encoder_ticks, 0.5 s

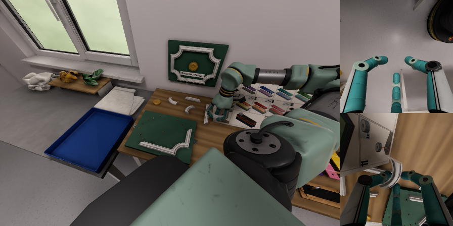R joints 62 107 -71 129 -117 94 66, 241 -495 85, 0 0 -100, -32 95 0, 25, tips 0 -21 147, 17 10 146, -18 11 146. L joints 90 61 -93 75 -122 104 -141, 524 481 72, 0 0 -100, -54 -84 0, 45, tips 0 30 147, 26 -15 146, -26 -15 146. Torso joints 307. Base. Head -39 47. Camera 85 -51 541, 53 -43 -73, -63 -78 0
2752,3265,1238,3512,718,3113,2800,25,0,-21,147,17,10,146,-18,11,146,3067,2740,985,2903,662,3231,447,45,0,30,147,26,-15,146,-26,-15,146,307,0,0,2048,1602,2583

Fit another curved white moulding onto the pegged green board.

2713,3087,1350,3592,628,3249,2573,10,0,-15,144,16,6,145,-16,6,144,3067,2740,985,2903,662,3231,447,45,0,31,146,26,-15,146,-27,-15,146,307,0,0,2048,1602,2583
